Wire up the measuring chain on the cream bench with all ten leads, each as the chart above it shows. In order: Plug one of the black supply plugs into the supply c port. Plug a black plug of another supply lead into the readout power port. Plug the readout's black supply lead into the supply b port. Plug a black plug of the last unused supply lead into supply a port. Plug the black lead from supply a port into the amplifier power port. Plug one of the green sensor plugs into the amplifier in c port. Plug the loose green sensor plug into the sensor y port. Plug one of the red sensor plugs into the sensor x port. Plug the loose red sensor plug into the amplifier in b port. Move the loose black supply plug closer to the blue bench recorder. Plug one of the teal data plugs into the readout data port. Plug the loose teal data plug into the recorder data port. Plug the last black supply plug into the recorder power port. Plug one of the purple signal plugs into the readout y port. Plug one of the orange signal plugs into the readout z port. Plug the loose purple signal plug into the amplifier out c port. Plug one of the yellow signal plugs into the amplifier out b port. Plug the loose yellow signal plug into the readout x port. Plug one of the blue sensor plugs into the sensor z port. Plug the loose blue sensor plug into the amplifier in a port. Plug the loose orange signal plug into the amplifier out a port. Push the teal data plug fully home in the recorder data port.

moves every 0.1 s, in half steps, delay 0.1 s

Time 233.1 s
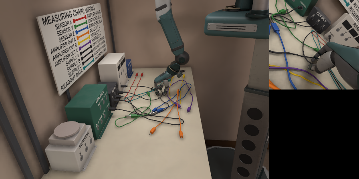C526 R526637511500600500403500523002t515535624i515561626m506543574e532500514

Ri501493500
Rt500504500i501493500
Rt500504500i501492499
Rt499504500i501491498
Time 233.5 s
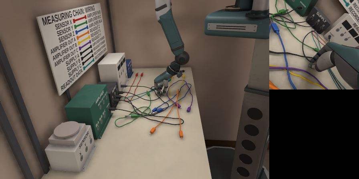C526 R526637511500600500403500523000t516539624i516555626m506543574e532500514

Rt499504500i501492498
Rt500506500
Rt500507497i501491497
Rt502522490i504477489m500500497
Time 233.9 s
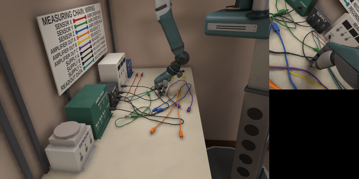C526 R526637511500600500403500523000t515541625i516552626m506543574e532500514

Rt504534481i507465479
R500498500t505538478i508463476m500500497
R500494500m500500497
R498484504i508464477m500500497
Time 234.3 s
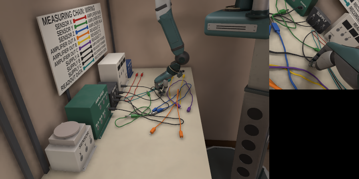C526 R526637511500600500403500523000t516542624i517550625m506543570e532499514

R495474510500502500500t505537479m500500497
R489464518500504500500m500500497
R481454527500506500500m500500497
R478452538500510500500m500500497
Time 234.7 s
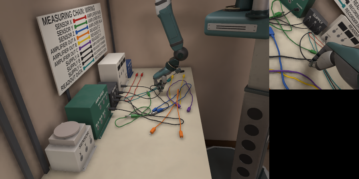C526 R524629515500600500403500526000t515542624i517551625m506544566e533491516

R473454548500512500500m500500497
R471466558500514500500m500501498
R470482566500514500500
R470494572500514500500m500501499
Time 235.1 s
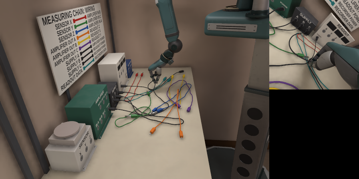C526 R517622527500600500406500535000t515542624i517551625m506544563e537482523

R471504576500516500500
R474514576500514500500
R478524575500514500500
R481532570501512502500
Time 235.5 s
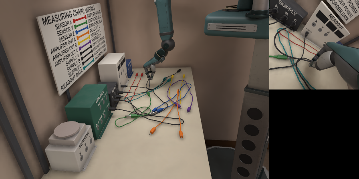C526 R511625542501600499411501545000t515542624i517551625m506545563e540484532

R484538564501510502500
R492540555500510500500
R496534544500508500500
R497522530
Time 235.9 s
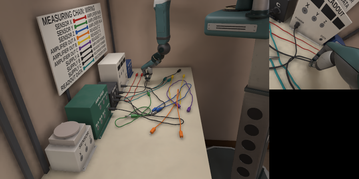C526 R508633554501600499415501552000t515542624i517550625m506545563e542493538

hold
hold
hold
Rt504533482i507467480m500500501
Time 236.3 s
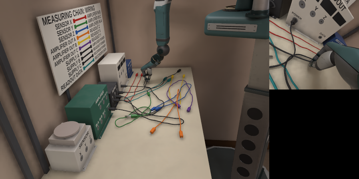C526 R508634556501600500415500552000t515542624i517550625m506545563e542494539

Rt502513493i503488493m500499505
Rt500489500i499514501m500499509
Rt499480500i497520500m500501507
Rt499477501i496524501m500500506
Rt500487501i497518499
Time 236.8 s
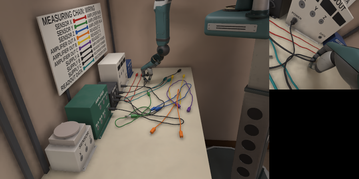C526 R508634556501600500415500552011t515529624i516564625m506544571e542494539

Rt500496500i497512499
Rm500500501
R502496496t500501500i499503500
R504490483500498500500i500499500
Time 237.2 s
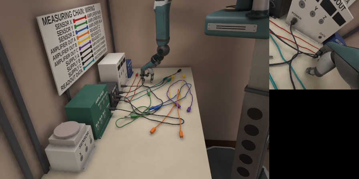C526 R508634556501600500415500552025t515521624i513579624m506544574e542494539

R508482469500494500500i501498500
R509476458501492502500i501495501
R508470451501492502500i501495501
R511466448500492500500i501495501
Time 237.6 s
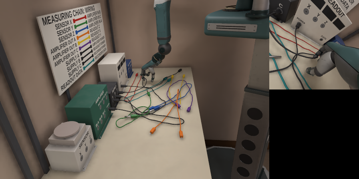C526 R510630548500600501412499548023t515521625i514576625m506544574e541488535

R509452450500492500500
R507434457500492500500
R505416464500492500500
R506402471499494498500
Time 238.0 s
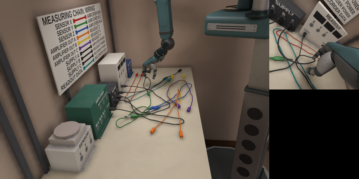C526 R512617539499600500409499542021t515521625i515572626m506544574e542474528

R504404478499496498500
R503418482500496500500
R501446489
R500478494
